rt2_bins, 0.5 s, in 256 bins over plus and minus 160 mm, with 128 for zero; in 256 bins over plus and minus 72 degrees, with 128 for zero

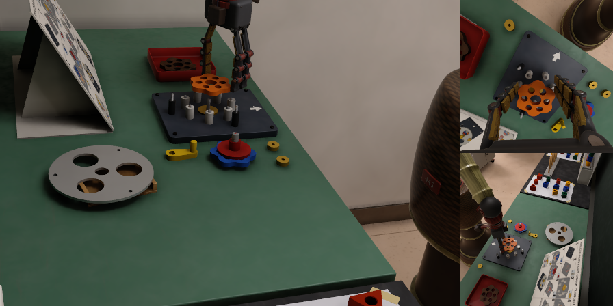R 570 -312 94, 0 0 -100, -52 85 0, 81. Camera 1029 952 693, -31 -80 -51, -95 31 9

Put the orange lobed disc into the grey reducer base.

0 128 126 115 128 128 128 105
